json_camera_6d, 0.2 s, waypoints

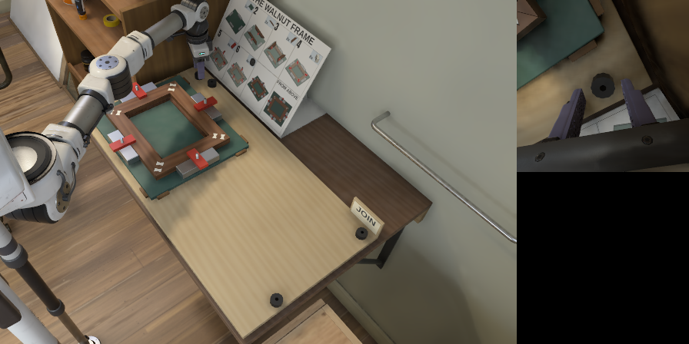R -192 -332 1508, -4 62 79, -33 -75 57, 45. Base. Camera 1028, 5 -62 -78
{"arm": {"position": [-0.192, -0.332, 1.508], "rotation": [-0.945, 0.232, -0.231, -0.325, -0.752, 0.573], "gripper": 0.045}, "base": [0.000, 0.000, 0.000]}

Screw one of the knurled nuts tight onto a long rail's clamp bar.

{"arm": {"position": [-0.194, -0.323, 1.520], "rotation": [-0.944, 0.234, -0.233, -0.328, -0.752, 0.572], "gripper": 0.045}, "base": [0.000, 0.000, 0.000]}
